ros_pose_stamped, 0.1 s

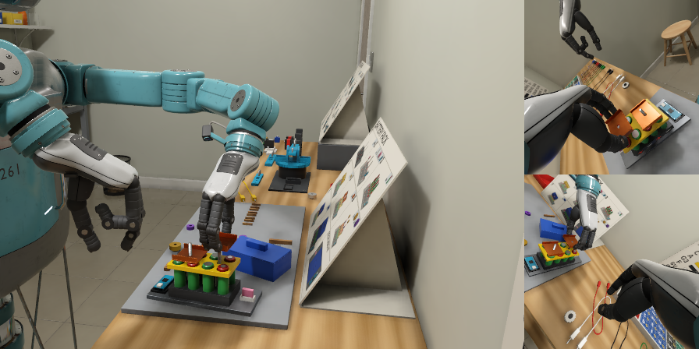R 440 -265 197, 0 0 -100, 97 24 0, 12, tips 15 28 125, 15 66 125, 6 44 74. L 530 -72 127, -3 1 -100, 13 99 0, 44, tips 15 -16 125, 23 -75 125, 6 -75 125. Camera 700 -760 442, -14 95 -28, 99 15 2
right_pose: {position: {x: 0.4403, y: -0.2652, z: 0.1974}, orientation: {x: -0.615, y: -0.788, z: -0.002, w: 0.000}}
right_gripper: {position: 0.0125}
right_thumb: {thumb_x: 0.0155, thumb_y: 0.0275, thumb_z: 0.1248}
right_index: {index_x: 0.0149, index_y: 0.0663, index_z: 0.1254}
right_middle: {middle_x: 0.0062, middle_y: 0.0437, middle_z: 0.0744}
left_pose: {position: {x: 0.5302, y: -0.0719, z: 0.1273}, orientation: {x: -0.067, y: -0.998, z: -0.002, w: 0.017}}
left_gripper: {position: 0.0442}
left_thumb: {thumb_x: 0.0151, thumb_y: -0.0162, thumb_z: 0.1246}
left_index: {index_x: 0.0235, index_y: -0.0755, index_z: 0.1251}
left_middle: {middle_x: 0.0063, middle_y: -0.0755, middle_z: 0.1252}

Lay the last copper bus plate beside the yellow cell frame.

right_pose: {position: {x: 0.4403, y: -0.2650, z: 0.1974}, orientation: {x: -0.616, y: -0.788, z: -0.002, w: 0.001}}
right_gripper: {position: 0.0121}
right_thumb: {thumb_x: 0.0156, thumb_y: 0.0276, thumb_z: 0.1248}
right_index: {index_x: 0.0148, index_y: 0.0661, index_z: 0.1254}
right_middle: {middle_x: 0.0061, middle_y: 0.0438, middle_z: 0.0747}
left_pose: {position: {x: 0.5292, y: -0.0731, z: 0.1173}, orientation: {x: -0.074, y: -0.997, z: 0.001, w: 0.022}}
left_gripper: {position: 0.0296}
left_thumb: {thumb_x: 0.0154, thumb_y: -0.0233, thumb_z: 0.1239}
left_index: {index_x: 0.0231, index_y: -0.0721, index_z: 0.1245}
left_middle: {middle_x: 0.0061, middle_y: -0.0727, middle_z: 0.1252}
